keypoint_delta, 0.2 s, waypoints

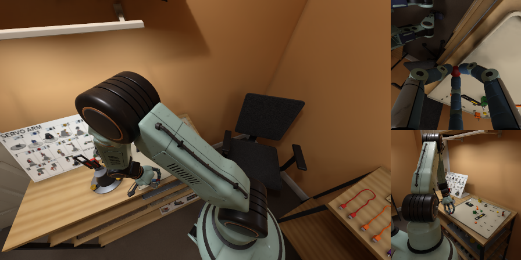R -205 694 265, 31 94 15, -50 3 87, 13, tips 0 -15 146, 13 7 146, -13 8 146. Base. Head -48 48. Camera 1553, 0 74 67, 100 0 0

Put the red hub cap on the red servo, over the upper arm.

R502502498503495522511496496t500506497i492496496m509496496 B500501500
